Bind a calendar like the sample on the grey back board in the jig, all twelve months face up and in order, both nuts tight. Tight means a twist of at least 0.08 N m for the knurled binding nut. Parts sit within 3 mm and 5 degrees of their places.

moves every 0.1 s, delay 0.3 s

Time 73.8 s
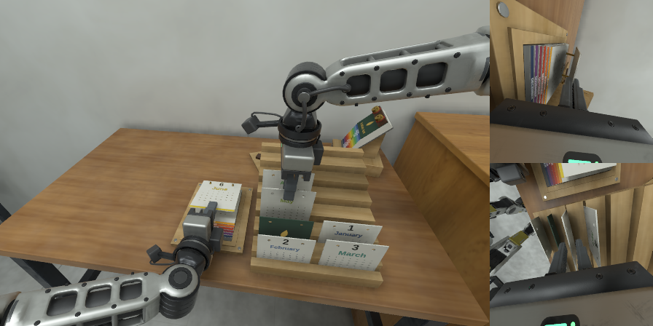C537 R523584332500600500512500599018e590513309 L482604344513517598503401517001e412573263 E479537

hold
hold
hold
R500500500501500500482 L500500500500500500514
L500500500500500500508
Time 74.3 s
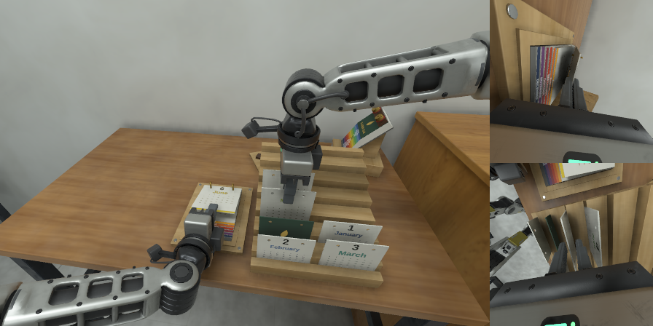C537 R523586332500600500512500599018e590513309 L482607344513523596503403523001e412570265 E479537

hold
hold
R500497500 L500500498
R500492500 L499500496
R500483500 L498498492
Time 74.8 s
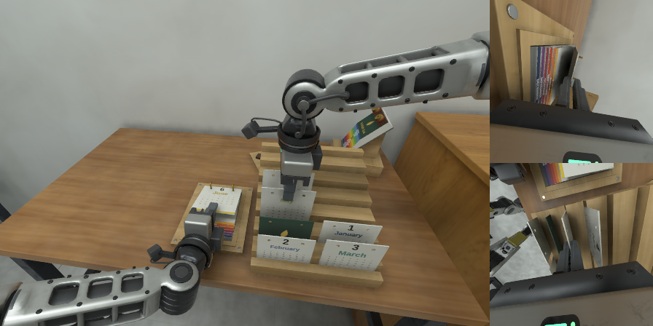C537 R523586332500600501512499599001e590513309 L482607344513523596503403523007e412570265 E479537

R500474500e500488495 L498494486501501500500e492496497
R500469497498501501500 L500484482506504500500e489487500
R499466491496502502500 L502471484512507500500e487485499
R498468488493503506500 L507464484516510499500e486490495
R497473488488505510500 L514463482518512499500
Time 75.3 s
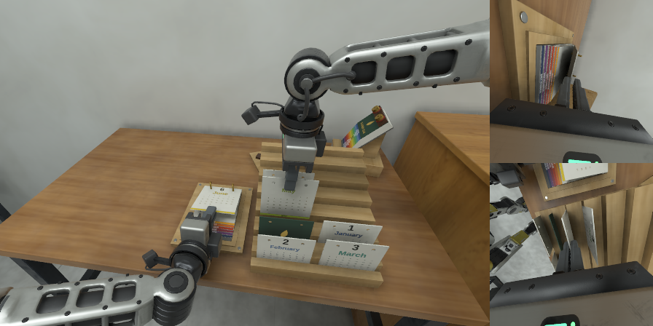C537 R523577332500600501513499599001e591510308 L482605339515522597503402521007e410569264 E479537

R498476490485506513500 L518465480520512499515
R498479492484507514500 L519467478521512499500
R498480492483507514500 L519469477521513499500
R497479492483507514500 L519469476520513499500
R497478493483507514500 L518468476520513499500e500493504
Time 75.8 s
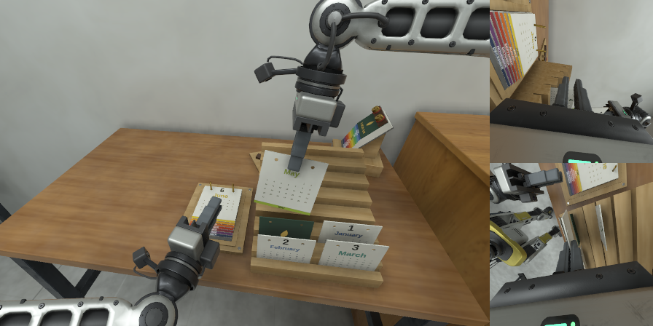C537 R522561326482597482519521596001e596510304 L488585329534490593503401488023e404565262 E479537

R498478493483507515500 L518468475521513499500e502492506
R498478493483507515500 L518469475521513499500e504492507
R498478494484507514500 L517470476520512499500e505491509
R498482495486506511500 L514475479517510499500e505491509
R499487496490505508500 L510482485512508499500
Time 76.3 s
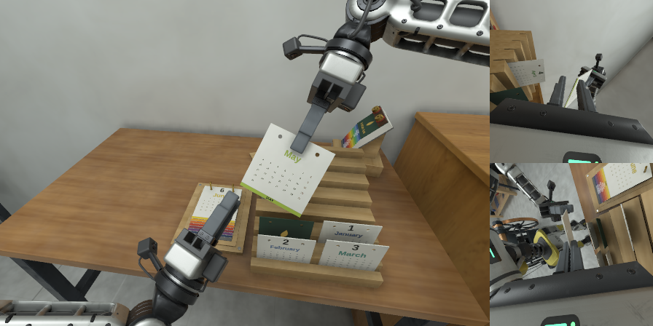C537 R521549322453577458520556580001e602516301 L498568315554456571494413451022e403563262 E479537

R499492498495503505500 L506490492507505499500
L502496497
hold
hold
hold
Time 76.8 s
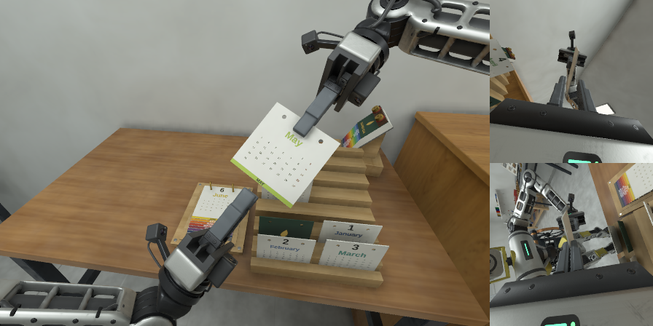C537 R520541320438560450516573566001e606519298 L504557307562441551484427434022e406559266 E479537

L503498503
L506495506
L509491508
L511490509
L509492507
L506494505500500500478
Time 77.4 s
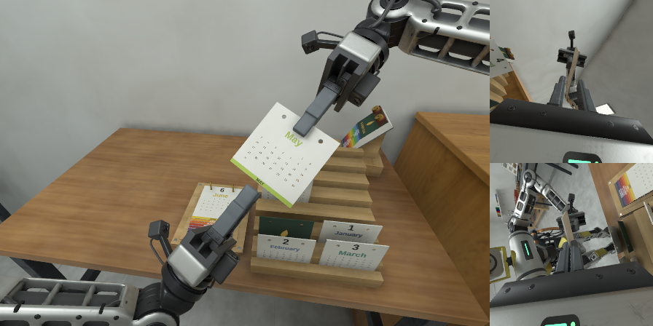C537 R520541320438560450516573566001e606519298 L505556308562441551484427434022e407558267 E479537

hold
hold
hold
R500500499499500500517 L500500500500500500500
hold
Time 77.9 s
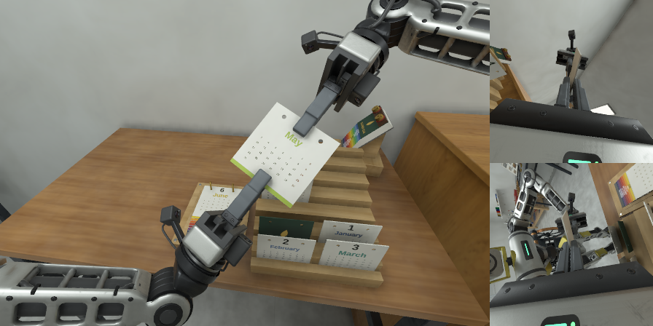C537 R520542320438560450517573567001e606519298 L509552311562440551484427434001e410558269 E479537

R500500500
hold
R501499501 L500501500
R504496503 L497503498499499500500
R507494507501499500500 L494507497497498500500
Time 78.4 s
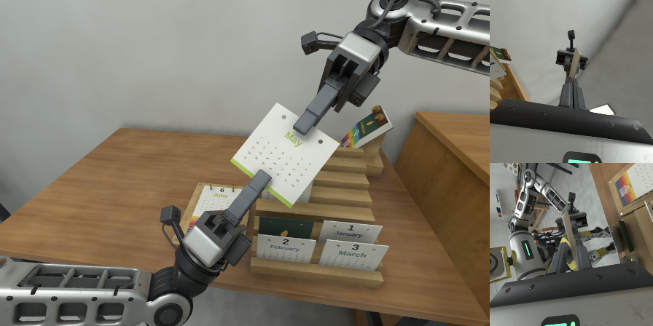C537 R520542320438559449517573566018e606519298 L509552311562440551484427434001e410558269 E479537

R510497511504498497500 L488516496493495500500e492506492
R511503514508496493500 L483525496488492500500e489511487
R507515514513494488500 L479531497484489500500e488516483
R502526513517493485500 L478534498481488500500
R499531512519492484500 L477534500480487500500
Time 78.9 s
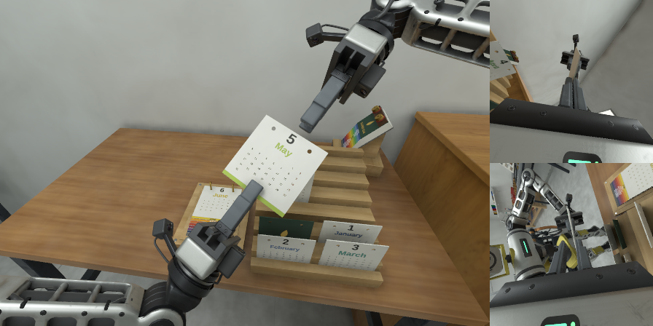C537 R524540324441564450517570569018e605519299 L505558310559445559487422439001e407559267 E479537

R499531512519491483500e486486507 L478533503480487501500
R499531513519491483500 L480532514480487501500
R499530514519492484500 L481531528481487500500
R499530514518492484500 L484529542482488500500e507498508
R500529515518492485500 L487528551482489500500
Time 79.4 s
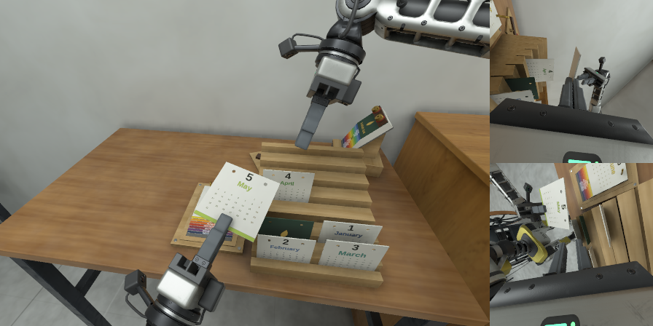C537 R525555331470590469521538590018e599513303 L493576311542473586499405470001e402568258 E479537

R500527516514494488500 L487526553483489500500
R501523516509496492500 L487526550484489501500
R501517514 L490524539487492501500
R501510510502500499500 L493520526491495500500
R501505504 L496514513496497500500
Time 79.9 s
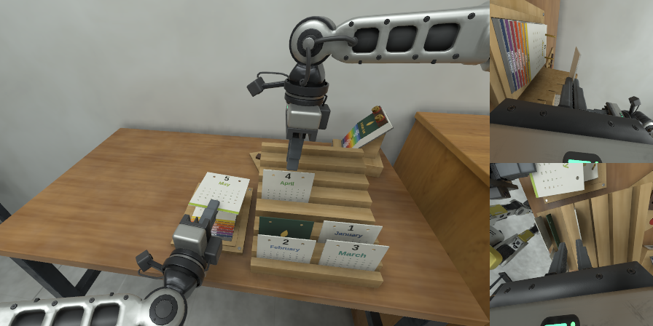C537 R525571339498600496513504599018e590509308 L485592336521504598502400503001e406569261 E479537

L500509503
hold
L500501500
hold
hold
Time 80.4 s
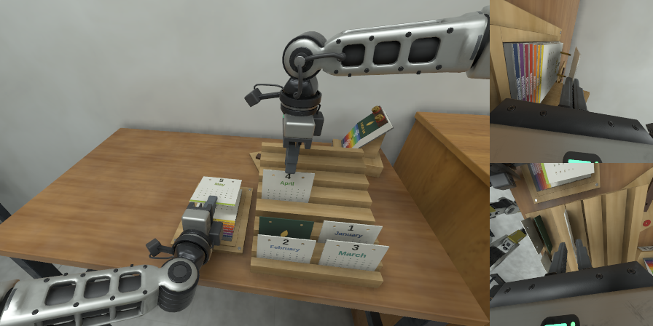C537 R525575343500600499513501599018e588510309 L482601345514515598502401515001e411569265 E479537

hold
R500502500 L500501500
R500504500 L500502500
R500506500 L500504500
R500506500 L500504500
R500506500 L500504500
R500506500 L500504500
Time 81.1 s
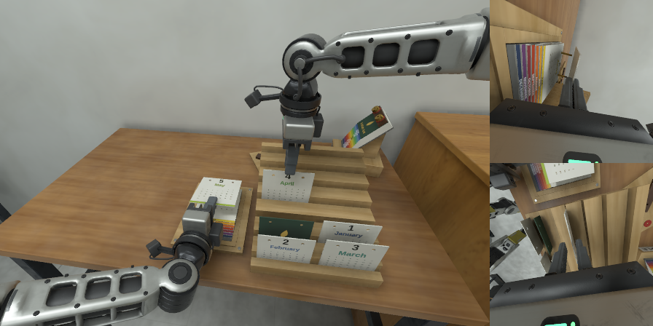C537 R525576343500600499513501599018e588511310 L482602345514515598502401514001e412569265 E479537

R500505500 L500504500
R500505500 L500504500
R500506500 L500504500498500500500
R500506500 L501504500496500500500
R500505500 L501504500495500501500
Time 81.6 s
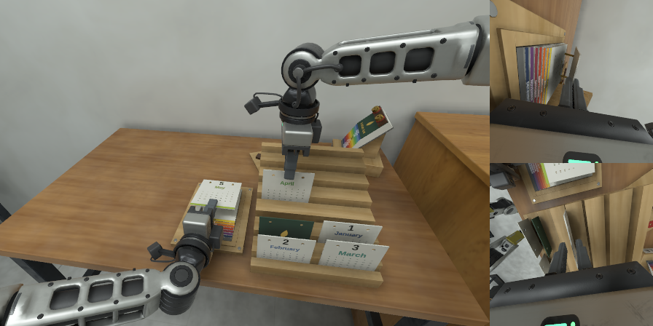C537 R525579343500600499513501599018e588512310 L482604345514515598502401514001e412571264 E479537

R500505500 L501504500496500501500
R500506500 L500504500496500500500
R500505500 L500503500496500500500
hold
hold
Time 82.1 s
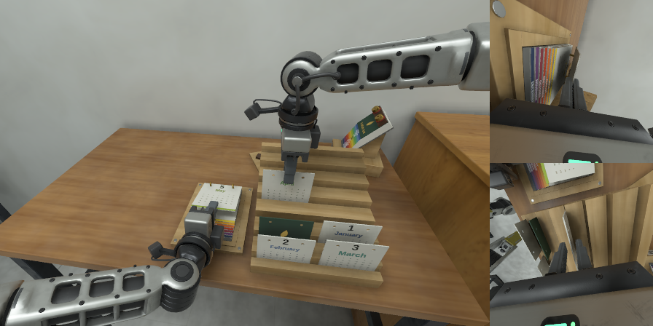C537 R525582343500600499513501599018e588513311 L482606346514521597503402521001e412570265 E479537

hold
R500499500500500501482 L500500500500500500514
L500500500500500500508
hold
hold
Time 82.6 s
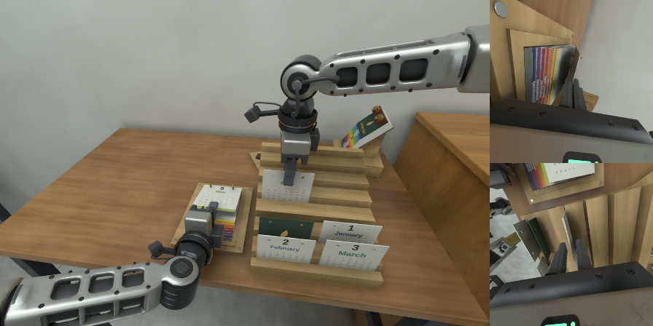C537 R525583343500600499513501599017e588514311 L482606346514524596503403523001e412569265 E479537

R500497500 L499500499
R500492500 L499500496
R500484500e498491498 L498498491
R500474500 L498495486501501500500
R499471493499500500500 L499485484506504500500
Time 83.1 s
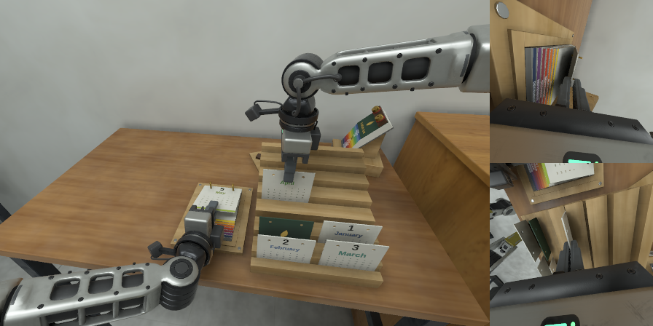C537 R525582342500600499513501599001e588514310 L482606345514524596503403523007e412569265 E479537

R497475479497501502500 L503471483512507499500
R496479473493503506500 L508463483516510499500
R496480478488505510500 L514463481519511499500
R496480483485507513500 L517465479520512499515e493498496
R496480486484507514500 L518467477520513499500e495497498
